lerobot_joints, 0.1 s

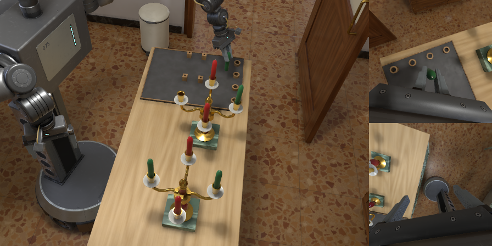R joints 153 53 -125 134 -80 37 -152, 360 -359 1240, 0 0 -100, -72 -70 0, 110. L joints 94 59 -110 73 -49 6 90, 635 529 1001, 42 -11 -90, -29 -96 -2, 19. Torso joints 826. Base. Camera 950 -783 2200, -23 57 -79, 91 41 4
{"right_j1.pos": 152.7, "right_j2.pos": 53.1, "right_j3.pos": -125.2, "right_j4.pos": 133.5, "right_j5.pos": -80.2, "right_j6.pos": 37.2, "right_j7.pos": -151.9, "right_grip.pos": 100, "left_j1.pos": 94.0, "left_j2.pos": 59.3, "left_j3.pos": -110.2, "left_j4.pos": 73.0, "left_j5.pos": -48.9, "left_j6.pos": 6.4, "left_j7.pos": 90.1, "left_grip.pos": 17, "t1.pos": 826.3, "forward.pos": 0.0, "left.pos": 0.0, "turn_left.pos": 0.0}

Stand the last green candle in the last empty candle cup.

{"right_j1.pos": 152.8, "right_j2.pos": 53.0, "right_j3.pos": -125.2, "right_j4.pos": 133.3, "right_j5.pos": -80.3, "right_j6.pos": 37.3, "right_j7.pos": -152.1, "right_grip.pos": 100, "left_j1.pos": 99.1, "left_j2.pos": 61.3, "left_j3.pos": -109.9, "left_j4.pos": 85.4, "left_j5.pos": -53.1, "left_j6.pos": 2.2, "left_j7.pos": 95.4, "left_grip.pos": 8, "t1.pos": 825.1, "forward.pos": 0.0, "left.pos": 0.0, "turn_left.pos": 0.0}
